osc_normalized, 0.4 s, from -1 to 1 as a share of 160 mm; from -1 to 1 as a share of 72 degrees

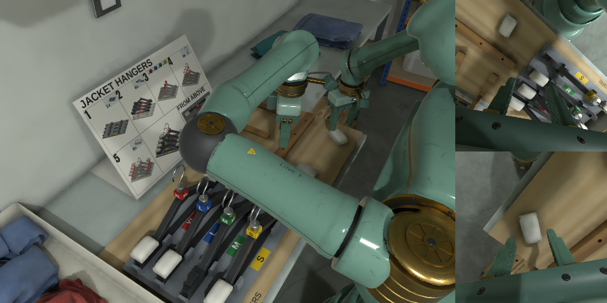R 334 -354 69, 0 0 -100, 57 82 0, 50. L 388 -48 228, 0 1 -100, -43 90 1, 50. Base. Camera 132 580 807, 40 -60 -69, -84 -54 -1

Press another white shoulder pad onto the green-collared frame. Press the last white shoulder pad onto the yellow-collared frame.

[-0.004, -0.007, -0.016, 0.002, 0.002, 0.002, 0.09, -0.152, -0.544, -0.350, 0.004, 0.001, -0.232, 0.09, 0.000, 0.000, 0.000]
